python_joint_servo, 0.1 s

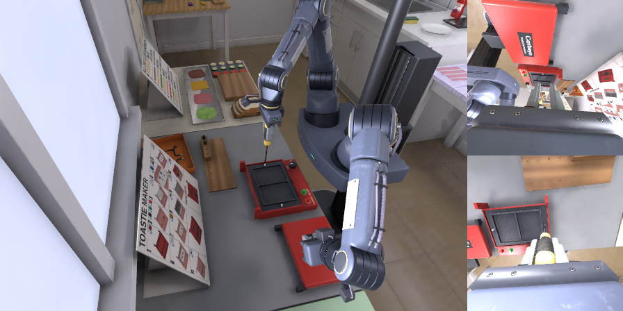R joints -52 37 -12 94 -9 63 46, 382 60 1021, 1 0 -100, 1 -100 0, 29. L joints 28 39 -41 63 36 108 27, 387 484 1007, 0 -70 -71, 100 0 0, 18. Torso joints 524. Base. Camera 662 840 1691, -14 -71 -69, -98 20 -1
right.servo_j([-0.910, 0.642, -0.210, 1.643, -0.159, 1.097, 0.807])
right.gripper.move(0.029)
left.servo_j([0.486, 0.688, -0.720, 1.105, 0.625, 1.878, 0.474])
left.gripper.move(0.018)
torso.move(0.524)
base.move(0.000, 0.000, 0.000)

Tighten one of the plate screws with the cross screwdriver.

right.servo_j([-0.909, 0.643, -0.210, 1.643, -0.159, 1.095, 0.808])
right.gripper.move(0.000)
